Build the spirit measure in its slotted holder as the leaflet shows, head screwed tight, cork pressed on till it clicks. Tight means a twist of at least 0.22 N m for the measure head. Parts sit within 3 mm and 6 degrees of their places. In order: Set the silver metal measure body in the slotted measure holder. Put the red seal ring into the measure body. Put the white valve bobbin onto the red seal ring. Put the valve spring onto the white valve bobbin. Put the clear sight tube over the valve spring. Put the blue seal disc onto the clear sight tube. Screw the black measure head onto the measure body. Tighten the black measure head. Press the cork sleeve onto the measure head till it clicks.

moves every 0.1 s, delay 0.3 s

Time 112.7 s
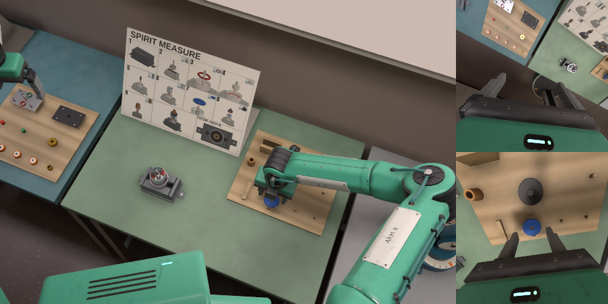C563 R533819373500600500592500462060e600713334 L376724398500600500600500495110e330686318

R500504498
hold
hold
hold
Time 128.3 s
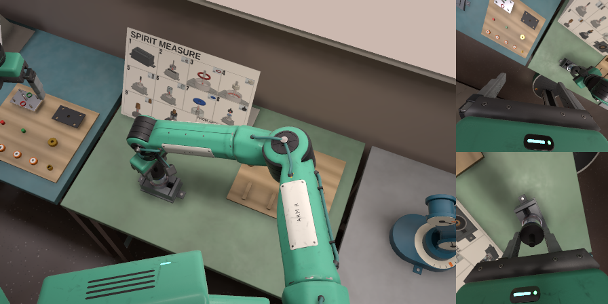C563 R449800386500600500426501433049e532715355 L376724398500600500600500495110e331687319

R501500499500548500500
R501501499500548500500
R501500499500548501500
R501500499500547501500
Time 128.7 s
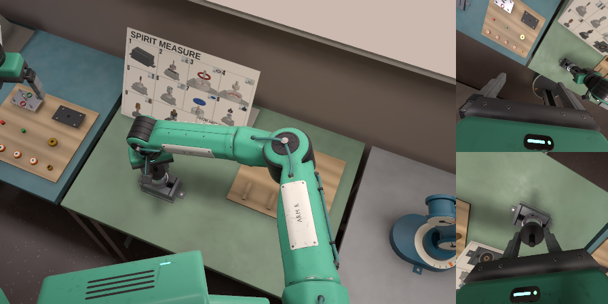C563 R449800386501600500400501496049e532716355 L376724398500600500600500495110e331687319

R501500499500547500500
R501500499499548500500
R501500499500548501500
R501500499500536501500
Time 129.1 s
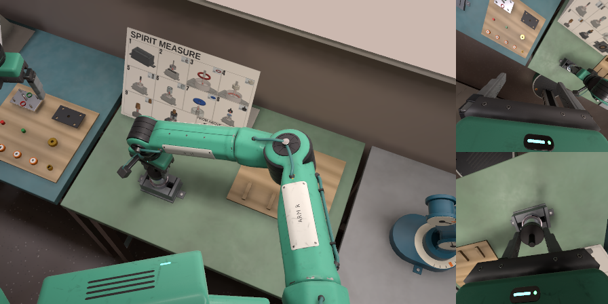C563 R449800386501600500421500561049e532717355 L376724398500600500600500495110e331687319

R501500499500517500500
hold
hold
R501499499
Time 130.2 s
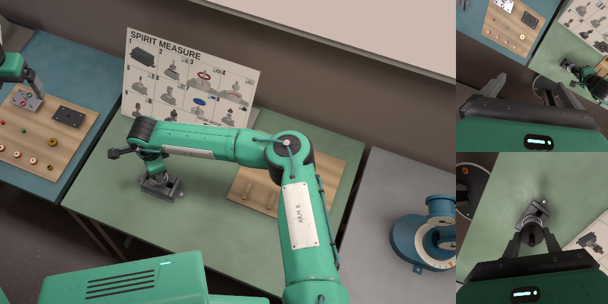C563 R449800386500600500453500588053e533718355 L376724398500600500600500495110e331687319

R501499499501448500500
R501499499500447500500
R501499499500447500500
R501499499500447501500
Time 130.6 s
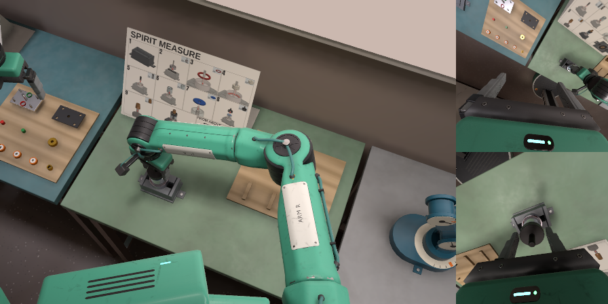C563 R449800386500600500407500537059e533718355 L376724398500600500600500495110e331687319

R501499499501447501500
R501498499501448501500
R501498499500448500500
R501499499500447500500
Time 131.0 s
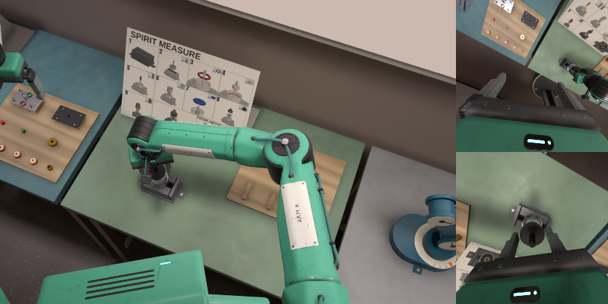C563 R449800386500600500408500462059e532717355 L376724398500600500600500495110e331687319

R501499499500447501500
R501499498500447501500
R501499498501447500500
R501499498501447500500
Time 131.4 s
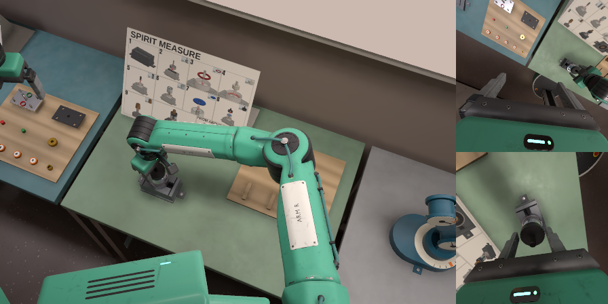C563 R450800386500600500469500405059e532716355 L376724398500600500600500495110e331687319

R501499499500448500500
R501499499500448500500
R501499499500447501500
R501499499500447501500
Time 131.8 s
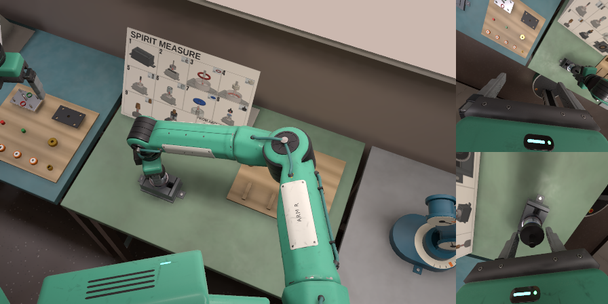C563 R450800386500600500535500406059e532715355 L376724398500600500600500495110e331687319

R501499499500447500500
R501499498501447500500
R501499498501447500500
R501499499500447500500
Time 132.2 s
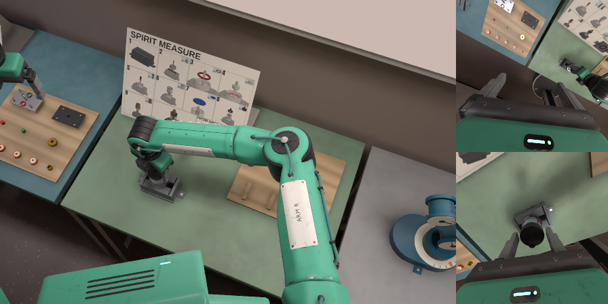C563 R450800386500600500591500458059e532715355 L376724398500600500600500495110e331687319

R501499499500448500500
R501499499500448501500
R501499499500447501500
R501499499501451500500
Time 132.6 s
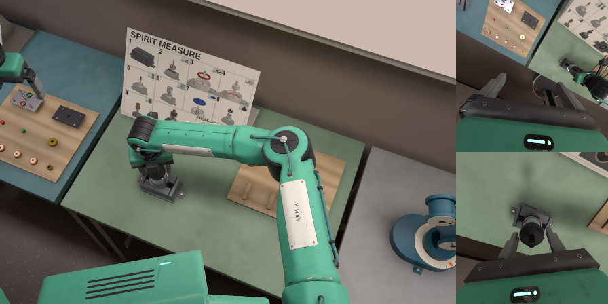C563 R450800386500600500594500533059e532715355 L376724398500600500600500495110e331687319

R501499499501469500500
R501498499500488500500
hold
hold
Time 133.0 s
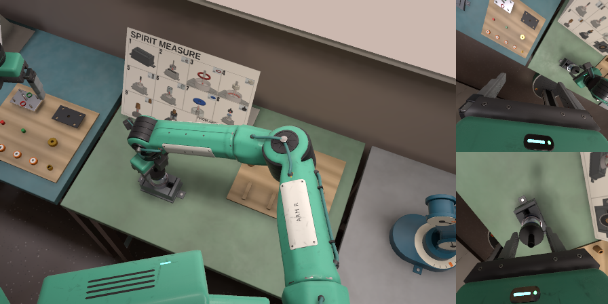C563 R450800386500600500555500583059e532714355 L376724398500600500600500495110e331687319

R501499499500516500485
R501499499500533500500e497498500
R501499498500544500500
R501500499500549500500
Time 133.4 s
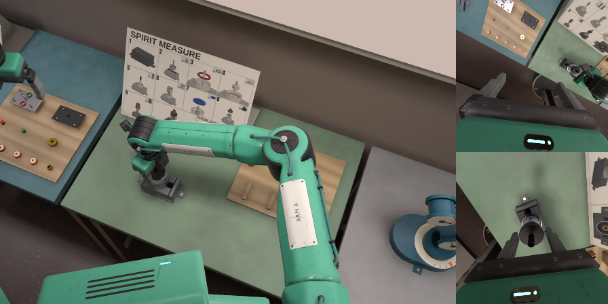C563 R450800386500600500566500575049e532714356 L376724398500600500600500495110e331687319

R501500499500552500500
R501500499500553500492
R501500499500553500500
R501499499500553500500
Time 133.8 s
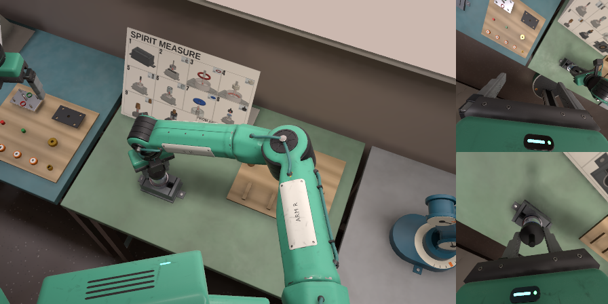C563 R449800386500600500599500513049e532714356 L376724398500600500600500495110e331687319

R501500499500553500500
R501500499500553500500
R501499499500553500500
R501499499500553500500
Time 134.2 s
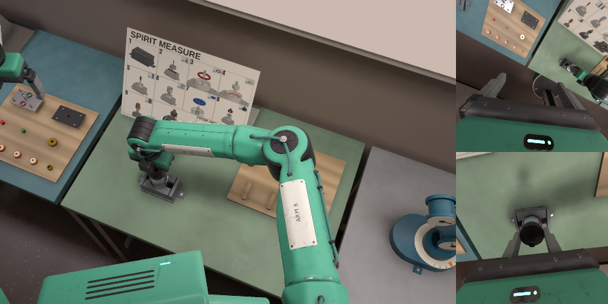C563 R449800386500600500585500448049e532714355 L376724398500600500600500495110e331687319

R501499499500553500500
R501499499500553500500
R502499499500553500500
R502499499500553500500
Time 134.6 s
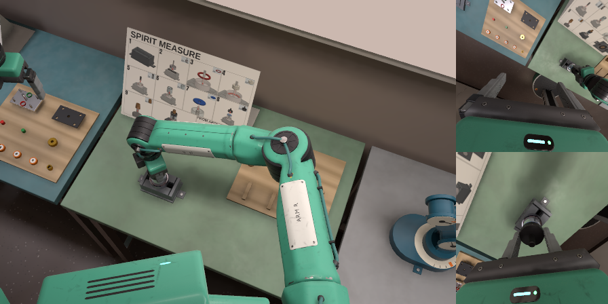C563 R449800386500600500525500403049e532715355 L376724398500600500600500495110e331687319

R501500499500553500500
R501500499500553500500
R501499499500552500500
R501499499500553500500e497501500
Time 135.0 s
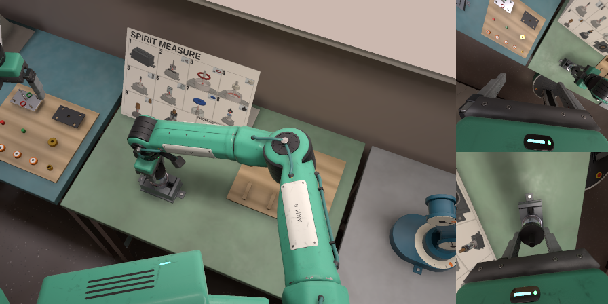C563 R449800386500600500450500414049e532716355 L376724398500600500600500495110e331687319

R501499499500553500500
R501499498500553500500
R501499498500553500500
R501499499500553500500
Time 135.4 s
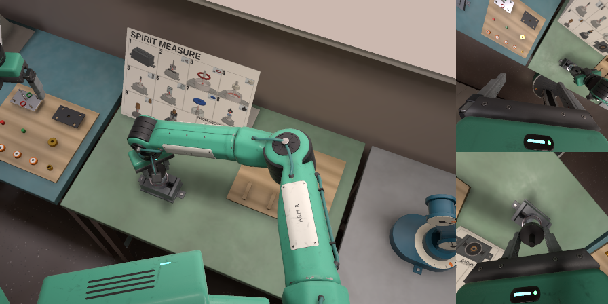C563 R450800386500600500402500482049e532717355 L376724398500600500600500495110e331687319

R501499499499553500500
R501499499499553500500
R501499499500553500500
R501499499500549500500
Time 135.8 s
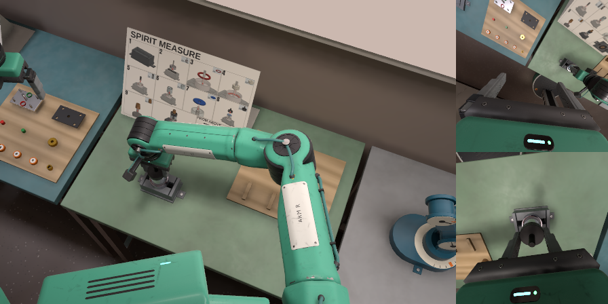C563 R450800386500600500412500548049e533718355 L376724398500600500600500495110e331687319

R501499499500531500500
R501499499500512500500
hold
hold
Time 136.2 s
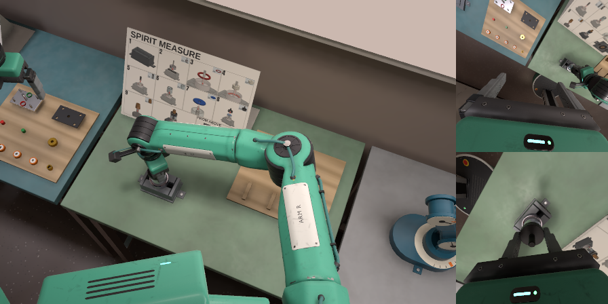C563 R450800386500600500460500592049e533719355 L376724398500600500600500495110e331687319

R501499499500484500510
R501499499500468500500
R501499499501456501500
R501499498501450501500
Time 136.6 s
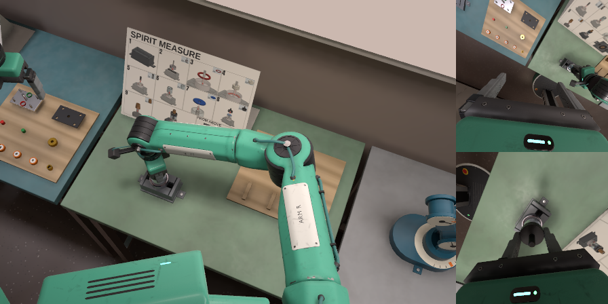C563 R450800386500600500447501585049e533719355 L376724398500600500600500495110e331687319

R501499498501448500500
R500500499500447500500
R501499499500447500500
R501499499500447501500
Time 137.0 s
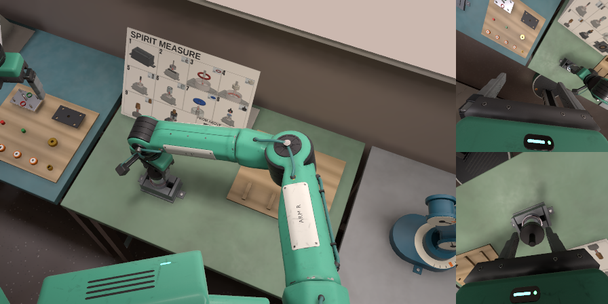C563 R450800386500600500404500529059e533718355 L376724398500600500600500495110e331687319

R501499499501448501500e496497501
R501499499501448500500
R501498499501447500500
R501499498500447500500
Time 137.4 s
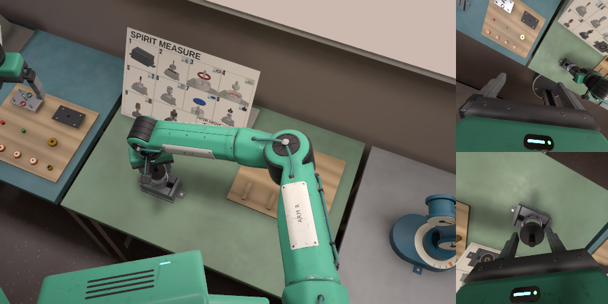C563 R449800386500600500407500463059e532717355 L376724398500600500600500495110e331687319

R501499498500447501500
R501499499500447501500
R502499499500447500500
R501499499500448500500
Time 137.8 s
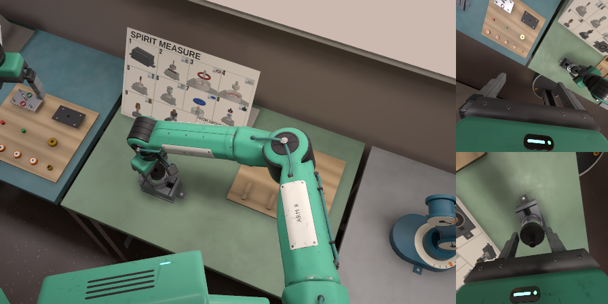C563 R449800386500600500460500409059e532716355 L376724398500600500600500495110e331687319

R501499498500448500500
R501499498501447501500
R501499499501447501500
R501499499500447500500
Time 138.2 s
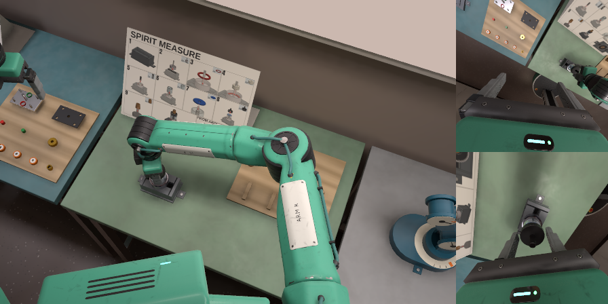C563 R450800386500600500543500410059e532715355 L376724398500600500600500495110e331687319

R501499499500447500500
R501499499500448500500
R501499499501448500500
R500499499501447500500
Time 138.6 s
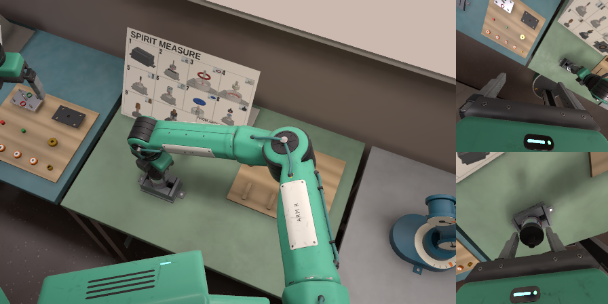C563 R450800386500600500590500457059e532715355 L376724398500600500600500495110e331687319

R501498499500447501500
R501498499500447500500
R501499499500447500500
R501499498500451500500
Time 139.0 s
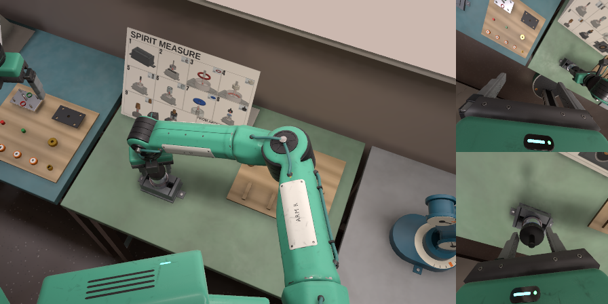C563 R449800386500600500595500532059e532715355 L376724398500600500600500495110e331687319

R501499498500469500500
R501499499
hold
hold
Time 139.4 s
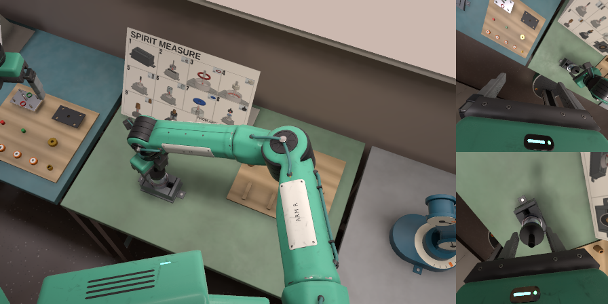C563 R450800386500600500556500583059e532714355 L376724398500600500600500495110e331687319

R501499499500516500485
R501499499500532500500
R501499499500544500500e497499500
R501499499500549500491
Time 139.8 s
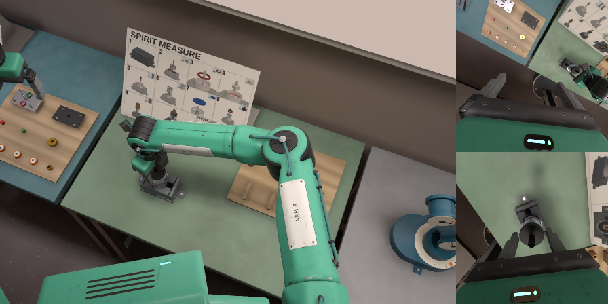C563 R449800386500600500567500574049e531714355 L376724398500600500600500495110e331687319

R501499499500552500500
R501499499500553500500
R501499499500553500500
R501499499500553500500
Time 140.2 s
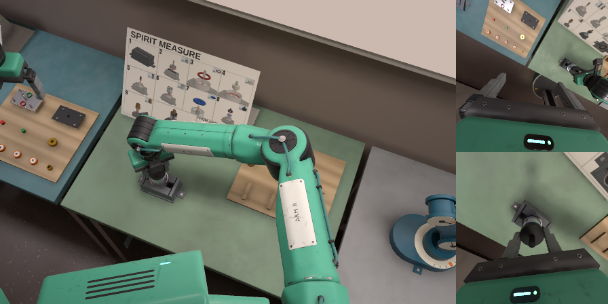C563 R449800386500600499598500522049e531714356 L376724398500600500600500495110e331687319

R501499499500553500500
R501499499500553500500
R501499499500553500500
R501499498500552500500
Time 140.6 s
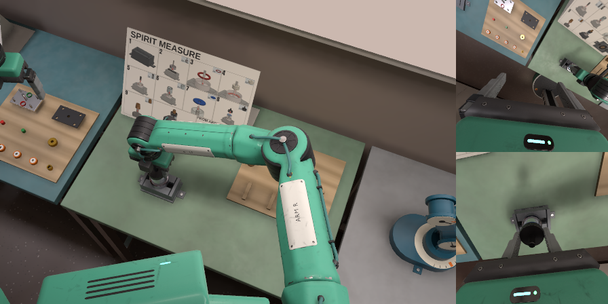C563 R449800386500600500585500447049e532715355 L376724398500600500600500495110e331687319

R501499498500552500500
R501499499500553500500
R501499499500553500500
R501499499500553500500
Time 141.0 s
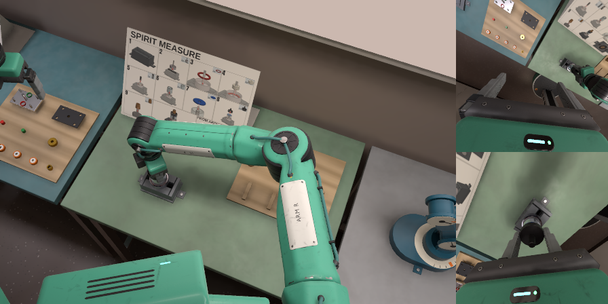C563 R449800386500600500515500401049e532715355 L376724398500600500600500495110e331687319

R502499499500553500500
R502499499499553500500
R501499499499553500500
R501499498500552499500
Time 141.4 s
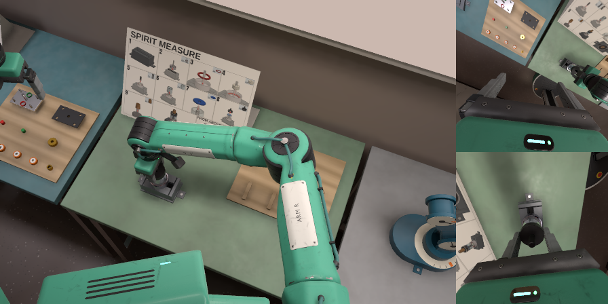C563 R449800386500600500442500419049e532716355 L376724398500600500600500495110e331687319

R501499498500552499500e496500500
R501499499500553500500
R501499499500553500500
R501499499500553500500
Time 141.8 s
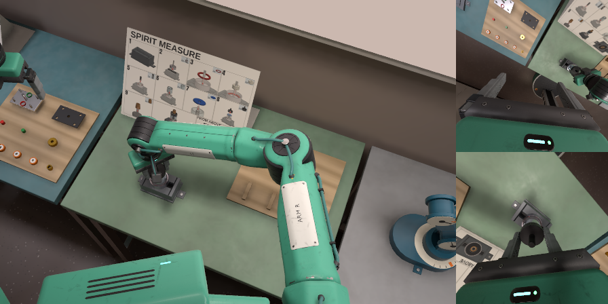C563 R450801386500600500402500482049e532717355 L376724398500600500600500495110e331687319

R501499499500553500500
R501499499500553501500
R501499499500553501500
R501499499500549500500
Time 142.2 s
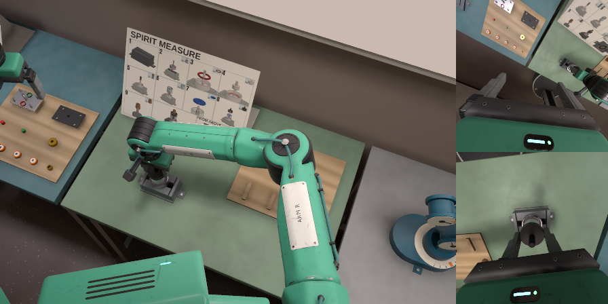C563 R450801386501600500412500548049e532718355 L376724398500600500600500495110e331687319

R500499499500531500500
R500499499500512500500
hold
R501499499
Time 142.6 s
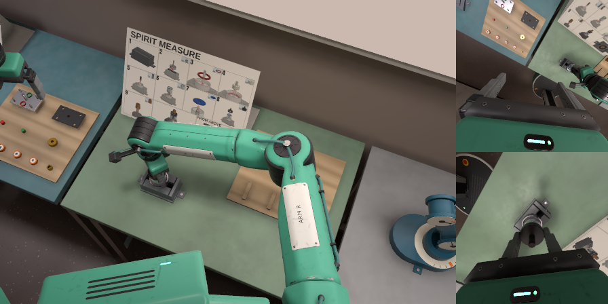C563 R450801386500600500459500591049e533719355 L376724398500600500600500495110e331687319

R501499499500497501510
R501499499500484501500
R501499498500469500500
R501499498501457500500
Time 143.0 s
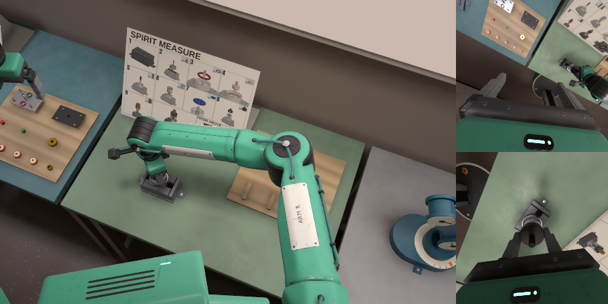C563 R449801386500600500459500591059e533719355 L376724398500600500600500495110e331687319

R501499499501451501500
R501499499500448501500
R501499499500447500500
R501499499501447500500
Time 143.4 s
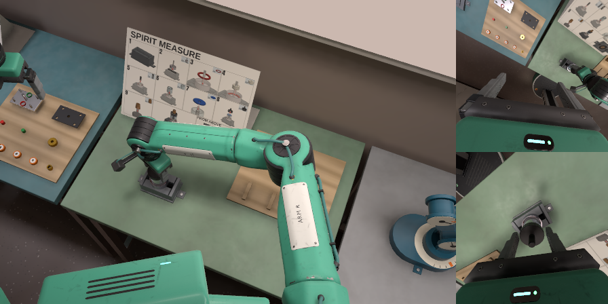C563 R449801386500600500416500555059e533718355 L376724398500600500600500495110e331687319

R501499499501447500500
R501499498500448500500
R501499498500448501500
R501498499500447501500
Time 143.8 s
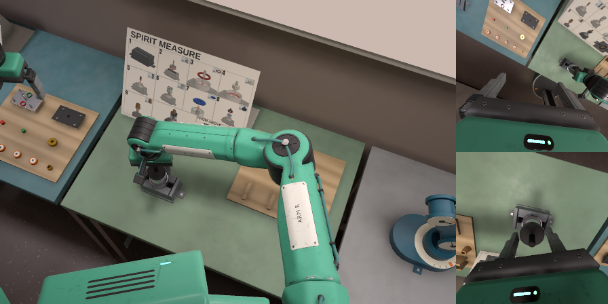C563 R450801386500600500402500481059e532717355 L376724398500600500600500495110e331687319

R501498500501447500500
R501499499501447500500
R501499498500447500500
R501499498500448500500
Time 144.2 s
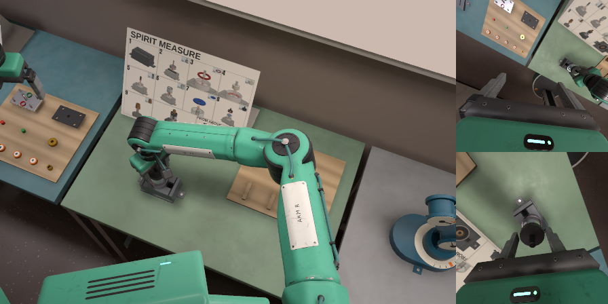C563 R449801386500600500451500413059e532717355 L376724398500600500600500495110e331687319

R501499499500448501500e498496500
R501499499500447501500
R501499499500447500500
R501499499500447500500
